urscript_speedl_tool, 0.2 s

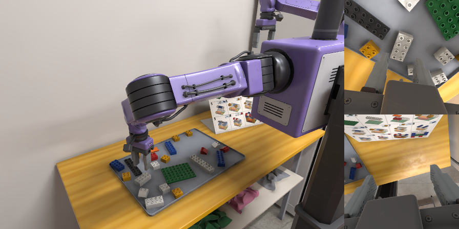R 470 165 1190, 0 100 0, 88 0 47, 94. L -129 549 701, 0 100 0, 87 0 -49, 44. Base. Camera 640, -1 43 90, 100 2 0

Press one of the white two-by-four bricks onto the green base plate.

speedl(in_tool([0.000, 0.000, 0.000, 0.00, 0.00, 0.00]), a=5) # right
rq_move(0) # right
speedl(in_tool([0.000, -0.001, 0.114, 0.02, 0.01, 0.34]), a=5) # left
rq_move(137) # left
set_base([0.000, 0.000, 0.00])
